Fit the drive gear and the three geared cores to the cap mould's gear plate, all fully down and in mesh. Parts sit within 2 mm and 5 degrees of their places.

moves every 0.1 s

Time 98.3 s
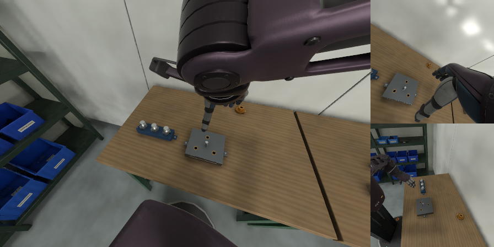C551 R518554301500600500554500584081t513490603i518589604m503590605r489590602l476588586e566492252 E533551

R499500500
B500500504
B500500515
B500500530
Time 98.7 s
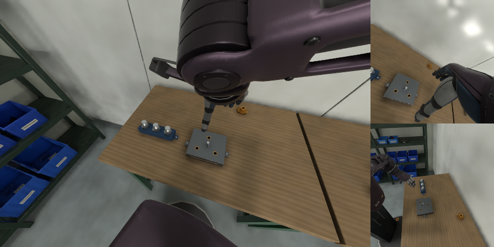C551 R518554301500600500554500584081t513490603i518589604m503590605r489590602l476588586e566492252 E533551

B500500545
B500500558
B500500568
B500500574
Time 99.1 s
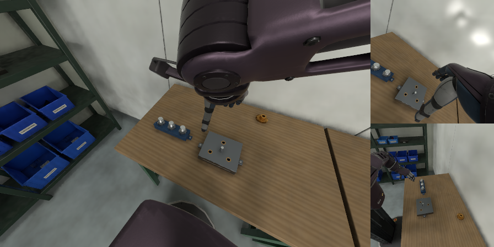C551 R518554301500600500554500584081t513490603i518589604m503590605r489590602l476588586e566492251 E533551

B500500576
B500500576
B500500574
B500500567
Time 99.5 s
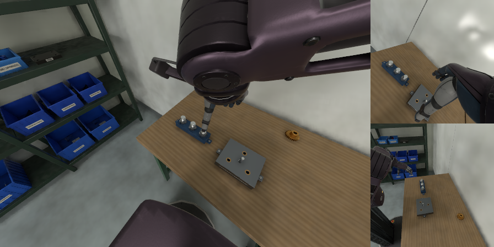C552 R518554300500600500554500584081t513490603i518589604m503590605r489590602l476588586e566492251 E533551

B500500556
B500500543
B500500528
B500500513
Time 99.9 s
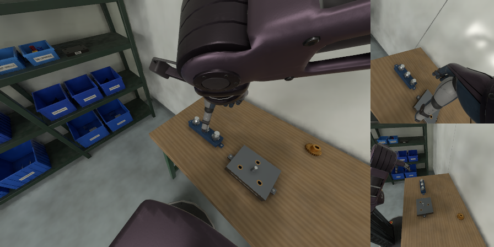C552 R518554300500600500554500584081t513490603i518589604m503590605r489590602l476588586e566492252 E533551

hold
hold
B500500500 E499500
E484500
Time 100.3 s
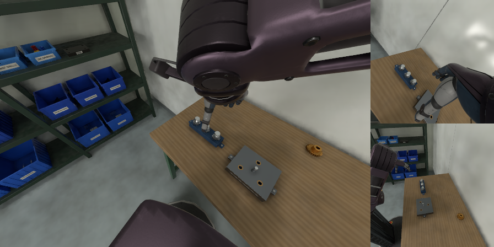C551 R518554301500600500554500584081t513490603i518589604m503590605r489590602l476588586e565492253 E533551

E455500
E420499
E391499
E377499
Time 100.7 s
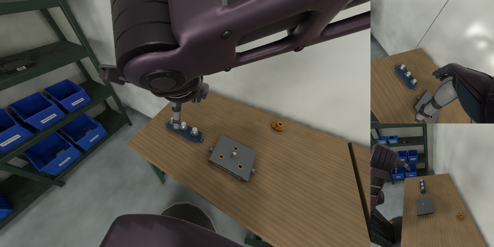C551 R496554302500600500525500597081t513490603i518589604m503590605r489590602l476588586e555492271 E515551

E382499
E406500
E441500
hold
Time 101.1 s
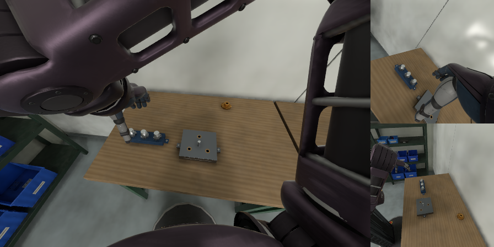C551 R470554295500600500487500599081t513490603i518589604m503590605r489590602l476588586e536492288 E493551

hold
hold
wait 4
Rr500498500
Ri501500500m501500500r500479500l501492504
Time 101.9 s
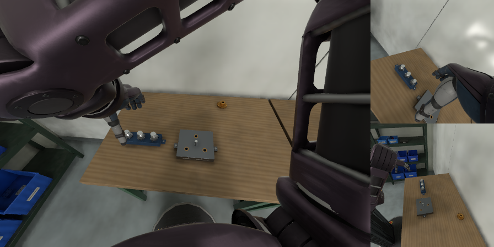C551 R468554294500600500485500599081t513490603i518589604m503590605r489589602l476588586e535492289 E492551

Ri502500500r501454487l503466504
Rm502500500r502450465l506448486
Rr502467454l505456465
Rr501489469l503478463
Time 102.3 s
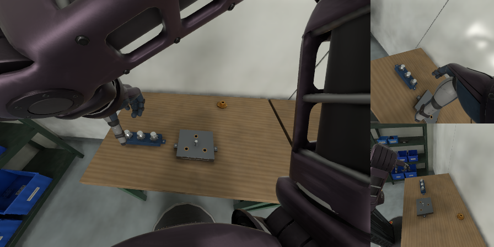C551 R468554294500600500485500599081t513490603i520589604m505590605r491535570l482536574e535492289 E492551

Rr501499486l500497479
Rr500500496l500500493
Rt500501500m500499500r500500498
R500501502l501500498e501498498
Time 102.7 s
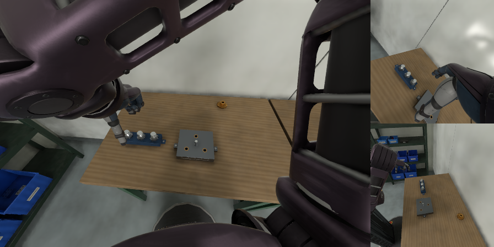C551 R468554294500600500485500599081t513490603i520589604m505589605r492534556l482532553e535492289 E492551

R502502504i500498501r500500499l500501497e503496495
R504504508500501500500i500499500m500499500e504494493
R506506511t500501501i500498501m500498500e505494492
R508508516500502500500e507495493
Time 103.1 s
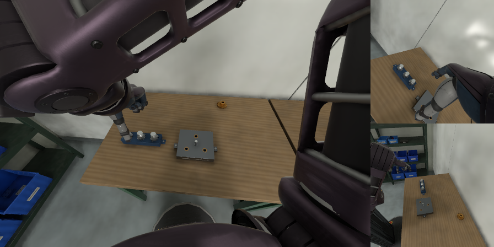C551 R470556297500600500486500599081t513490603i520586605m505588605r492534555l482533550e537490287 E492551

R510510520t500502501m500498500e508497496
R513512524500502500500e510502503
R516514526500503500500
R517515529500503500500t500506502i500497501m500497501
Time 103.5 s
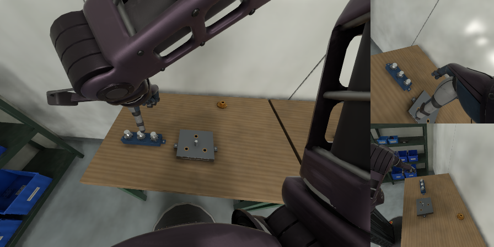C551 R475560306500600500489500599081t513492604i520587605m505586605r492534555l482533550e541490288 E492551

R519516532501503500500t500502500i500498500m500498500
R520517534501503500500t500506501m500497500
R522518535501503500500t500499499i500499499m500499499
R524519536500504500500t500504501m500498500
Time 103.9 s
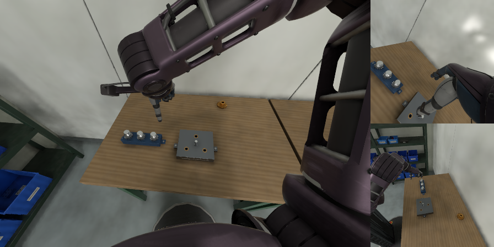C551 R483567320500600500493500600072t513497605i519581607m505583605r492534555l482533550e548496294 E492551

R526520536500504499500t500499500i501501499m500499500e519516512
R527521537501504500500t500503501i501505499m500498501e519517511
R528521537501504500500t500507500i500503499m500496500r500500498l501500498e519518511
R529521537501504500500t500499499i500503498m500499500r500500501l501500500
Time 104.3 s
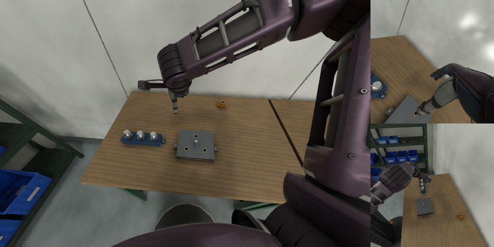C551 R494576335500600500499500600069t513500606i520582607m505581606r492534555l482533550e556503299 E492551

R530522539500504500500t500498499i500501499r500500501
R530522538500504500500i500502499e524532514
R531521536501504499500t500499500m500499500e525535513
R533520535501505499500i500503498m500499500e526536510
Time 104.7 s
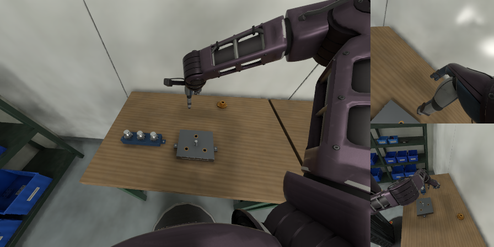C551 R507585351500600500504500600069t513498605i519579607m505581605r492534556l483533550e565515304 E492551

R534519533501505500500i501506498e525532506
R534520531501504500500t500509501i500503499m500496500r500500499l500500499e524532504
R534519528501503500500t500502500i501503498m500498500r500499500l500499500e520529502
R535519527501504500500i500502499r500499500
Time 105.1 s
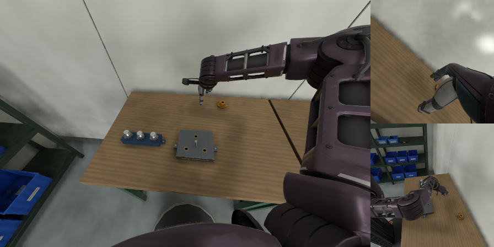C551 R521593364500600500510500600063t513503605i519579607m505578605r492534555l482533550e574528306 E492551

R534516525501504500500t500498499i501498498r500500501
R532515523500503500500t500506500i500504499m500496500r500501499
R530514522500503500500t500501500i500503498m500499500r500501500
R527513521501503500500i500501499
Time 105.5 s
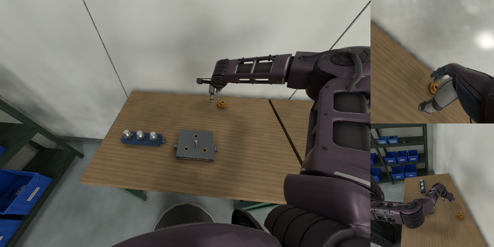C551 R535600375500600499515501599061t513504605i520581606m505576605r492534555l482532550e578535306 E492551

R525511519501503500500e505516501
R522510516501503499500i500497500e504515501
R519508513i500501500m500499500
R515506510501501500500t500508500i500497500m500495499r500500499l500501499
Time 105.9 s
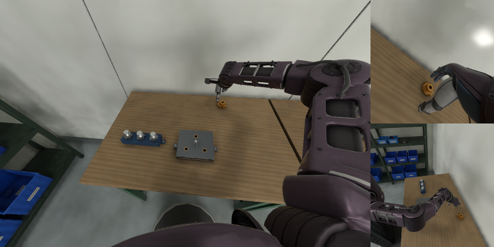C551 R544604382500600500518500598063t513502605i520579606m505577605r492534555l482532550e580540307 E492551

R512504508500501500500t500500499m500500499r500499500l500501500
R508503505500501500500t500505500m500498500
R505501503t500496500m500503501r500500501
R502500501t500497500
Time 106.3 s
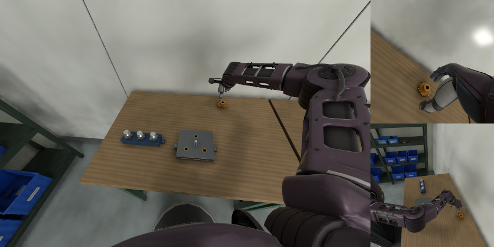C551 R548606385500600500519500598057t513506605i520576606m505575605r492533556l482533550e580542307 E492551

Rm500502500
hold
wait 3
R499499498
R498499497
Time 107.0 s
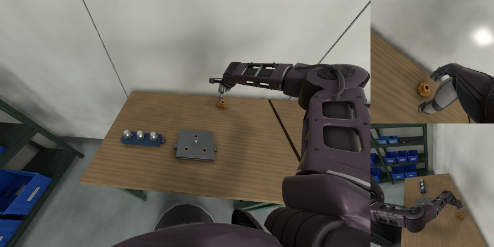C551 R548606385500600500519500598061t512502605i520576606m505577605r492534556l482533550e580542307 E492551

hold
hold
R500499500m500499500
R501501501t500504500m500498500r500500499
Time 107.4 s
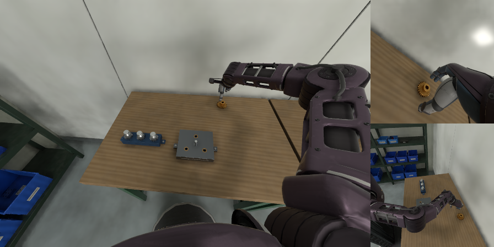C551 R548606385500600500519500598061t512502605i520576606m505576605r492534556l482533550e580542307 E492551

R503504503500499500500t500509500i500497500m500496500r500500498l500500498
R505509506500497500500t500502500i500500499m500499500r500500499l500499500
R508513510501496500500t500506500i500497500m500496500r500500499l500500499
R510515513501495500500t500496500i500499500m500501500r500500501l500500501
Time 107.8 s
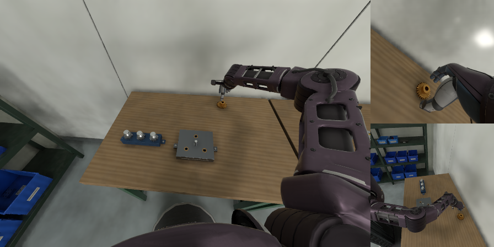C551 R551610388500600500515500599052t513509605i520574605m505573605r492534554l482533549e579545308 E492551

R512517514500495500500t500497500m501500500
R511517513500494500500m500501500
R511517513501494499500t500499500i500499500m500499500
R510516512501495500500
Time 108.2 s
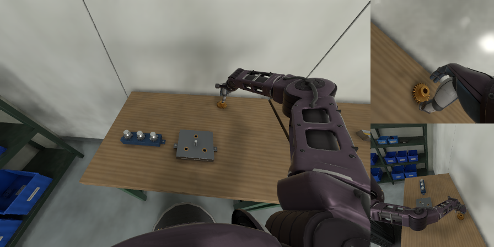C551 R556617394500600500507500600055t512505605i520573605m505573605r492534555l482533550e576552310 E492551

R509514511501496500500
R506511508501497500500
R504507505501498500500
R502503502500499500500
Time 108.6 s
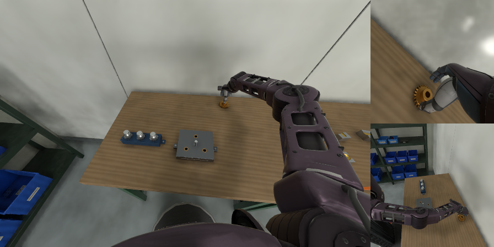C551 R558622397500600500503500600055t512505605i520573605m505573605r492534555l482533550e573557311 E492551

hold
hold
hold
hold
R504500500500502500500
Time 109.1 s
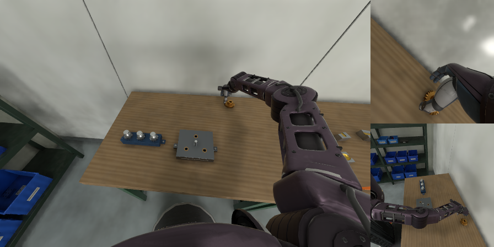C551 R559622398500600500503500600055t512505605i520573605m505573605r492534555l482533550e572558311 E492551

R509502501500505500500
R514505502500508500500
R518506502500510499500
R516505501500510499500
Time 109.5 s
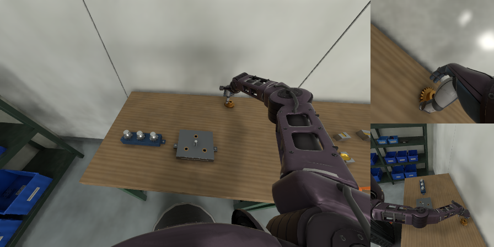C551 R564624399500600500513500599055t512505605i520573605m505573605r492534555l482533550e571560312 E492551

R512503501501507500500
R506501500501504500500
hold
hold
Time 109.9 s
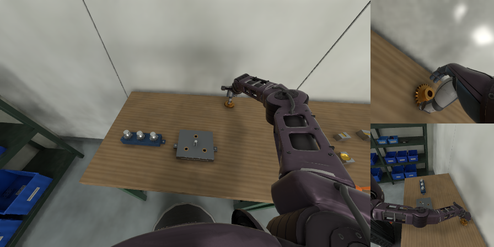C551 R568625399500600501520499598055t512505605i520573605m505573605r492534555l482533550e570561312 E492551

hold
hold
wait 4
R500500499t500502500i500499500m500499500
R502500499t501507500i500497500m500496500r500500499l501500499
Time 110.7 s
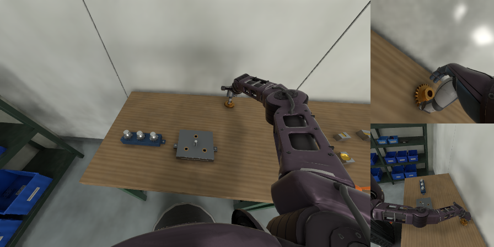C551 R568625399500600501520499598054t512506605i520572605m505572605r492534555l482533550e570561312 E492551

R503501499t500502500i500499500m500499500r499500500l501500500
R505501500t500509500i500495500m500495500r500500499l500500499
R505501500t500499500i501500500m500501500r500500501l500500501
R505501500t500499500i500499500m500499500
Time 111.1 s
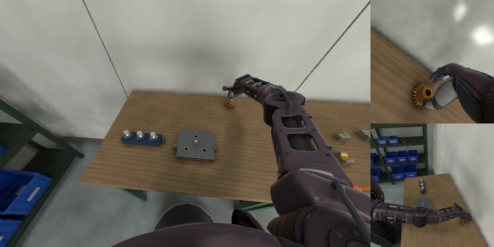C551 R570626400500600500520499598045t513511605i520569605m505569605r492534555l482533550e569563312 E492551

R503502500m500501500
R503504500
R502505500
R502505499500500500500
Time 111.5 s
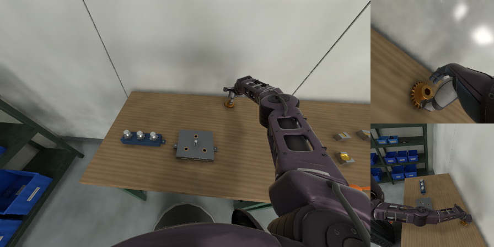C551 R571628400500600500520500598048t513509605i520570605m505570605r492534556l482533550e567565312 E492551

R502505499t500503500i500499500m500498500r500500499
R501504499t500508499i500496499m500496499r500500498l500500498
R499504499t500502500i500499500m500499500r500500499l500500499
R499505498t500498500
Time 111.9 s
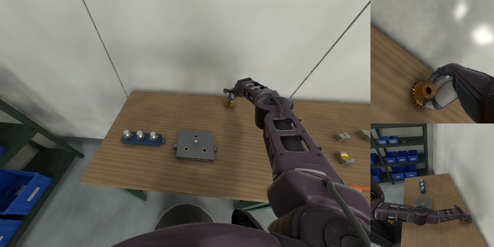C551 R572630400500600500520500598041t513513604i520568605m505567605r492534555l482533549e565567313 E492551

R500505498r500500501l500500501
R500504498m500501500
R499502498
R499500498499500500500
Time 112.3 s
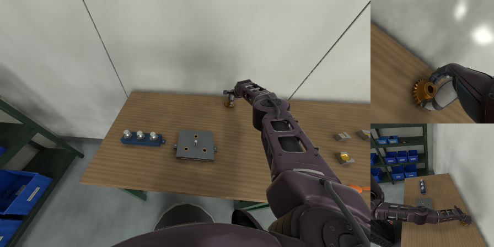C551 R572632400500600500520500598046t513510605i520568605m505569605r492534555l482533550e564569313 E492551

hold
R498499499
hold
hold
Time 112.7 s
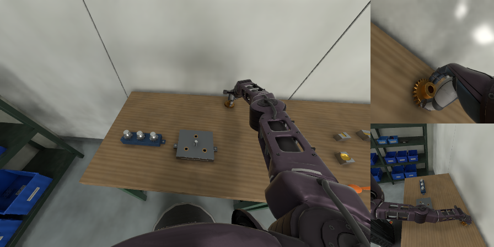C551 R572632400500600499520501598046t513510605i520568605m505569605r492534555l482533550e562570313 E492551

hold
Rt500509500i500492500m500492500
Rt500512500i500488500m500488500
Rt500512500i500488500m500488500
Rt500504499i500497499m500498499
